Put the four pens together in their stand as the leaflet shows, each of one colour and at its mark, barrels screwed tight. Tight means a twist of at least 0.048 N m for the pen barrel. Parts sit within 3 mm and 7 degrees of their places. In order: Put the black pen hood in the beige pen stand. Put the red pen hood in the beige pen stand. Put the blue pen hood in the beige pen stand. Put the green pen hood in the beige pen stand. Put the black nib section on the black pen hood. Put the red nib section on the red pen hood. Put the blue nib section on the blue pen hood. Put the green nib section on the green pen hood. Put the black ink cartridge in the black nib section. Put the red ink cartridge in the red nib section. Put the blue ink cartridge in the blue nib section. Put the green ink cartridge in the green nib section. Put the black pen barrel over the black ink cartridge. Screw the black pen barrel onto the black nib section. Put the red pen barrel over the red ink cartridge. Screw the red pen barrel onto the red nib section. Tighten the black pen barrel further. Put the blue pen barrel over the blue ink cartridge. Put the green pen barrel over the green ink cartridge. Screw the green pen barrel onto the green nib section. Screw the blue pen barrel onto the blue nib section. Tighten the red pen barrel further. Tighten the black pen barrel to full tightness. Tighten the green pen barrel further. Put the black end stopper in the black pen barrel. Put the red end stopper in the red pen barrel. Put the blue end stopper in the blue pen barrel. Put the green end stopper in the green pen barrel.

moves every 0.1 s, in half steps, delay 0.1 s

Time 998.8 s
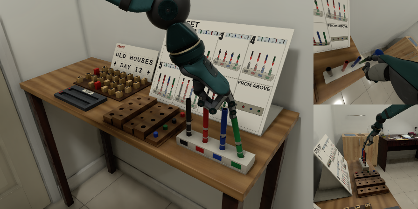C529 R520573376477595521591528471000t533578595i536619617m505540564e423482370

R502514528523562511500i493490505
R505514529525564510500i493491504
R506514530525564510500i493492504
R509514531525564510500i493493503
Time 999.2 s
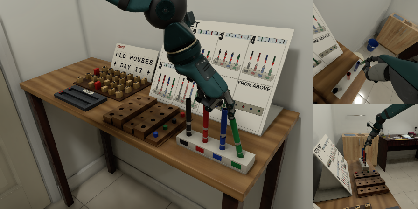C529 R522573381489590543575536444000t533578595i534612620m505540564e423481371

R510514531525564510500i494492503
R515512531525564510500i494493503
R515510531525564510500i494495502
R517510530525564510500i494497501
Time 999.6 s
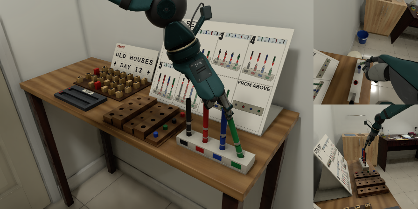C529 R527571385514579559540550423000t533578595i532605623m505540564e423482373

R519510526525564510500i494500501
R520508523524564508500i493500500
R521508521524566508500
R522508518524566508500i493503499
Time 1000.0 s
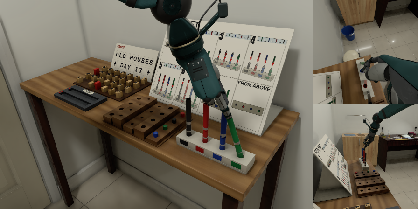C529 R532569387536571561508562422000t533578595i530601624m505540564e425483374

R521508516523566507500i493506499
R521508512522566505500i494508498
R521508507522566505500
R521510503522566505500i496510497
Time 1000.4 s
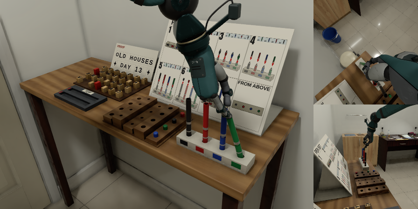C529 R537568386560563549474574438000t533578595i526599625m505540564e427485375

R522510500522566505500i496512497
R521510497521566503500i497514496
R517510494521562501500i498515495
R511512499514540502500i499517494
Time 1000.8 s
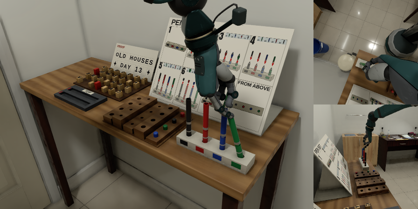C529 R543566381578558524449581471000t533578595i524599625m505540564e430490375

Ri499518494
R501516511503504501500i500519493
R500516509i500519493
Ri501520492
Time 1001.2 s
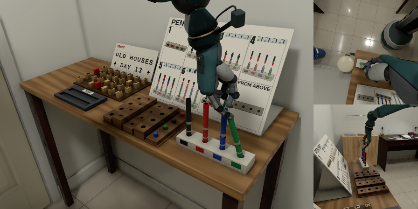C529 R543566381579558520446581477000t533578595i525602624m505540564e431490375

Ri502520492
Ri502521491
Ri503521491
R502518508i503521490
